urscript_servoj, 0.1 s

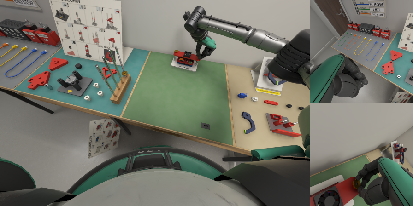R joints 86 38 -89 75 48 -102 115, 595 -318 934, 1 -5 -100, 17 -98 5, 3, tips 8 39 122, 24 62 126, 6 53 123, -10 43 56, -22 42 51. L joints 123 80 -53 65 65 -116 17, 343 625 1324, 7 -27 -96, -79 -60 11, 0, tips 13 -53 119, 20 -46 124, 3 -49 125, -12 -47 120, -27 -52 109. Torso joints 276. Base. Head -6 56. Camera 108 -7 1312, 48 -6 -87, -10 -99 1
servoj([1.5083, 0.6671, -1.5458, 1.3032, 0.8436, -1.7835, 2.0042]) # right
rq_move(246) # right
set_thumb([0.008, 0.039, 0.122]) # right
set_index([0.024, 0.062, 0.126]) # right
set_middle([0.006, 0.053, 0.123]) # right
set_ring([-0.010, 0.043, 0.056]) # right
set_little([-0.022, 0.042, 0.051]) # right
servoj([2.1494, 1.3898, -0.9188, 1.1321, 1.1389, -2.0189, 0.2997]) # left
rq_move(255) # left
set_thumb([0.013, -0.053, 0.119]) # left
set_index([0.020, -0.046, 0.124]) # left
set_middle([0.003, -0.049, 0.125]) # left
set_ring([-0.012, -0.047, 0.120]) # left
set_little([-0.027, -0.052, 0.109]) # left
set_torso([0.276])
set_base([0.000, 0.000, 0.0000])
set_head([-0.1007, 0.9708])

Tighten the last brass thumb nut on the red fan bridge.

servoj([1.5084, 0.6566, -1.5447, 1.2911, 0.8491, -1.7857, 1.9975]) # right
rq_move(255) # right
set_thumb([0.016, 0.047, 0.120]) # right
set_index([0.022, 0.051, 0.123]) # right
set_middle([0.006, 0.053, 0.124]) # right
set_ring([-0.011, 0.043, 0.056]) # right
set_little([-0.021, 0.041, 0.052]) # right
servoj([2.1484, 1.3883, -0.9197, 1.1274, 1.1382, -2.0166, 0.2976]) # left
rq_move(254) # left
set_thumb([0.018, -0.060, 0.115]) # left
set_index([0.019, -0.036, 0.119]) # left
set_middle([0.005, -0.044, 0.122]) # left
set_base([0.000, 0.000, 0.0001])
